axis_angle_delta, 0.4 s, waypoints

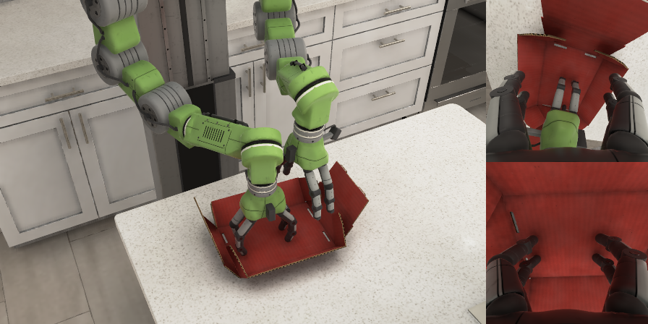R 491 -43 16, 1 1 -100, 7 100 1, 87, tips 18 -52 146, 18 51 146, -18 51 146, -18 -54 145. L 485 52 114, 0 -6 -100, 98 19 -1, 126, tips 18 73 147, 18 -73 147, -18 -73 147, -18 73 147. Base. Camera 1230 -398 923, -71 30 -64, 41 91 -3

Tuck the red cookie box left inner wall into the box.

right position: -0.2 -0.1 -1.4; rotation: -0.18 0.98 -0.04 0.9; gripper: 8.9; thumb: 0.1 0.0 0.0; index: 0.0 0.2 0.1; middle: 0.0 0.3 0.1; ring: 0.0 0.3 0.2
left position: 0.0 -1.4 -1.8; rotation: -0.06 -0.03 -1.00 14.4; thumb: 0.0 0.0 0.0; index: 0.0 -0.1 0.0; middle: 0.0 -0.1 0.0; ring: 0.0 0.1 0.0
base: 0.0 0.0 0.0
